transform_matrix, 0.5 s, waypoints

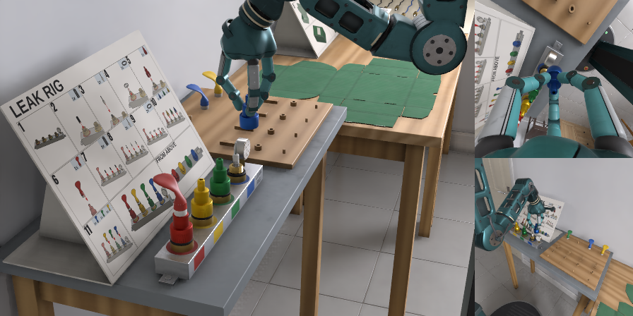R 385 -8 147, 0 -1 -100, -97 23 0, 16, tips 0 -15 152, 13 8 151, -16 9 152. Base. Camera 262 1167 605, 11 -90 -43, -99 -12 0
matrix: -0.229 -0.974 0.001 0.385 -0.973 0.229 -0.008 -0.008 0.007 -0.003 -1.000 0.147; gripper: 0.016; thumb: 0.000 -0.015 0.152; index: 0.013 0.008 0.151; middle: -0.016 0.009 0.152
base: 0.000 0.000 0.000

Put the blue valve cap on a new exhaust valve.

matrix: -0.104 -0.995 0.003 0.402 -0.995 0.104 -0.001 0.036 0.001 -0.003 -1.000 0.140; gripper: 0.001; thumb: 0.000 -0.005 0.147; index: 0.001 0.004 0.145; middle: 0.002 0.002 0.143
